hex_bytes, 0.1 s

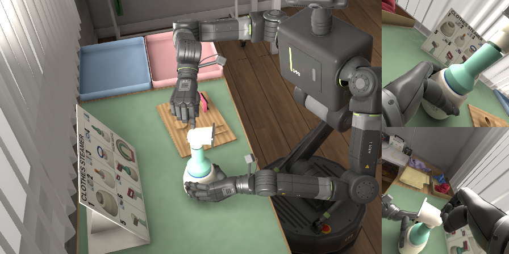R -78 906 972, 2 94 -34, -20 -33 -92, 0, tips 25 45 81, 17 49 125, 6 44 75, -10 40 66, -22 39 59. L -74 1132 958, -66 26 71, 73 1 68, 96, tips 16 18 120, 22 -100 126, 5 -101 127, -12 -103 122, -28 -98 106. Base. Camera 1192, -6 68 73, 100 9 0

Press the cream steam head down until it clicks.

8007FA816800800800FFF800800800800800800800800800800800800800800800800800800800800800156800800800800800800800800800800800800800800800800800800
